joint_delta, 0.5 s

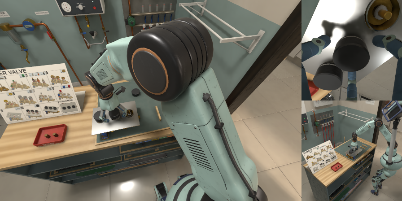R joints -31 29 95 -4 50 -151, 437 266 109, -1 0 -100, -100 -7 1, 78, tips 0 -48 146, 41 24 146, -40 24 146. Torso joints 285. Base. Head -17 52. Camera 44 188 669, 59 -18 -78, -30 -96 0

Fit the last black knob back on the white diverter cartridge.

R519478456506564481489t500503500i497498500m503498500 B500500500
